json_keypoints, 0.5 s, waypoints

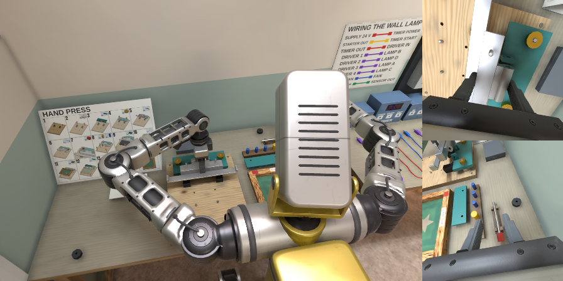R 575 -216 99, 1 74 -67, 100 -1 0, 40. L 429 179 93, 0 0 -100, 100 0 0, 61. Base. Camera -216 229 814, 72 -10 -68, -17 -99 -3
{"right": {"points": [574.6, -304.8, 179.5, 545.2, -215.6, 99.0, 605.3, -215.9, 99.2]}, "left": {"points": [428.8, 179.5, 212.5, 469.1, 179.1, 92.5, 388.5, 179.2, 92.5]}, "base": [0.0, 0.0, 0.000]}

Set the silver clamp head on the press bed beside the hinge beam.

{"right": {"points": [574.4, -305.0, 179.5, 545.0, -215.7, 99.1, 605.1, -216.0, 99.2]}, "left": {"points": [429.2, 179.3, 199.3, 464.2, 179.3, 79.3, 394.6, 179.3, 79.2]}, "base": [-0.3, 0.0, 0.000]}
